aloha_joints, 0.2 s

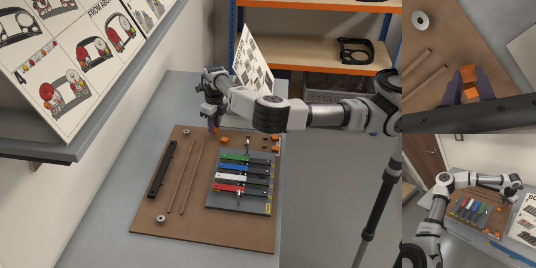R joints -27 98 100 90 82 80 -35, 776 -162 49, 0 0 -100, -43 -90 0, 24. Torso joints 653. Base. Camera 573 1006 915, 17 -78 -60, -98 -20 -2
[-0.477, 1.714, 1.744, 1.570, 1.429, 1.398, -0.620, 0.22, 0.653, 0.000, 0.000, 0.000]

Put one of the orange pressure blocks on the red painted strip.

[-0.601, 1.753, 1.706, 1.685, 1.407, 1.416, -0.500, 0.14, 0.653, 0.000, 0.000, 0.000]
